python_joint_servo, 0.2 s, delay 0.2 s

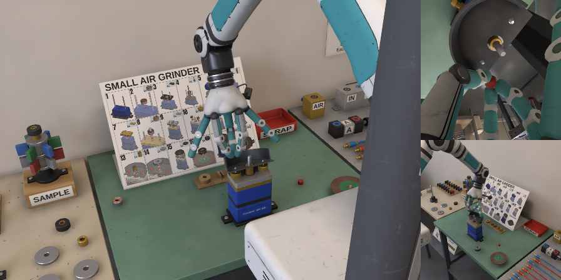R joints -6 41 94 3 69 -155, 530 66 201, -41 1 -91, -85 36 38, 10, tips 0 -13 146, 101 -33 139, 7 11 146, -8 11 146, -101 -32 139. Torso joints 830. Base. Camera -272 417 775, 80 -29 -53, -37 -93 -5
arm.servo_j([-0.107, 0.712, 1.641, 0.060, 1.204, -2.697])
arm.gripper.move(0.010)
arm.move_thumb(0.000, -0.013, 0.146)
arm.move_index(0.101, -0.033, 0.139)
arm.move_middle(0.007, 0.011, 0.146)
arm.move_ring(-0.008, 0.011, 0.146)
arm.move_little(-0.101, -0.032, 0.139)
torso.move(0.830)
base.move(0.000, 0.000, 0.000)

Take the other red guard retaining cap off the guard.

arm.servo_j([-0.092, 0.700, 1.638, 0.055, 1.209, -2.671])
arm.gripper.move(0.000)
arm.move_thumb(0.000, -0.002, 0.140)
arm.move_index(0.093, -0.031, 0.144)
arm.move_middle(0.002, 0.004, 0.142)
arm.move_ring(-0.002, 0.003, 0.141)
arm.move_little(-0.098, -0.032, 0.142)
